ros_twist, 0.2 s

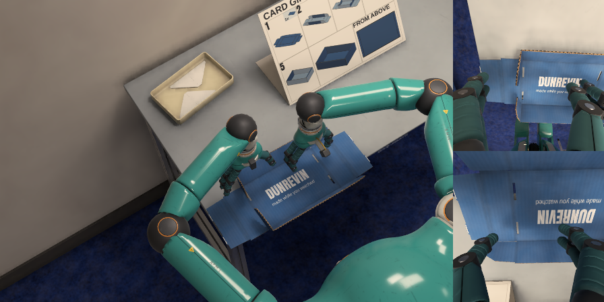R 505 -121 64, 1 0 -100, -1 100 0, 99, tips 0 -60 146, 12 56 147, -12 57 147. L 526 57 101, 0 0 -100, -2 -100 0, 126, tips 0 73 146, 12 -72 147, -12 -74 147. Base. Camera -219 395 1676, 46 -18 -87, -52 -85 -10

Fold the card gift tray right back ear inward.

right_twist: {linear: {x: 0.094, y: -0.195, z: 0.074}, angular: {x: 0.00, y: 0.00, z: -0.02}}
right_gripper: {position: 0.091}
right_thumb: {thumb_x: 0.000, thumb_y: 0.009, thumb_z: 0.001}
right_index: {index_x: 0.000, index_y: -0.019, index_z: 0.000}
right_middle: {middle_x: 0.000, middle_y: -0.019, middle_z: 0.000}
left_twist: {linear: {x: -0.067, y: -0.118, z: -0.003}, angular: {x: 0.00, y: 0.00, z: 0.00}}
left_gripper: {position: 0.126}
left_thumb: {thumb_x: 0.000, thumb_y: 0.007, thumb_z: -0.005}
left_index: {index_x: 0.000, index_y: 0.000, index_z: 0.000}
left_middle: {middle_x: 0.000, middle_y: 0.000, middle_z: 0.000}
cmd_vel: {linear: {x: 0.000, y: 0.000}, angular: {z: 0.00}}
